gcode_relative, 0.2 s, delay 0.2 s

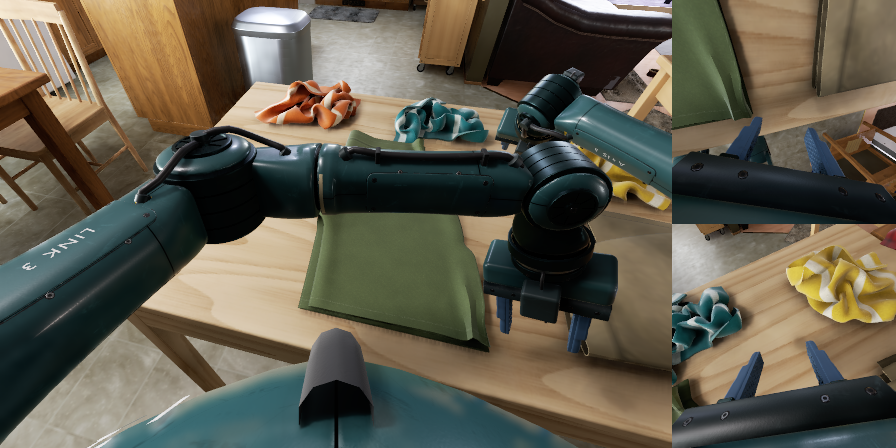R 658 -381 880, 55 -38 -74, -52 -85 5, 60. L 275 -247 881, -20 -28 -94, -48 -81 35, 60. Base. Head 0 48. Camera 108 0 1260, 67 0 -74, 0 -100 0

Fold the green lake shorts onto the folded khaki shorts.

T1 G91 G1 X-3.1 Y1.5 Z3.1 A0.8 B0.3 C-1.2 S75.0
T2 G91 G1 X6.7 Y9.8 Z3.5 A0.0 B-0.8 C-1.5 S74.8
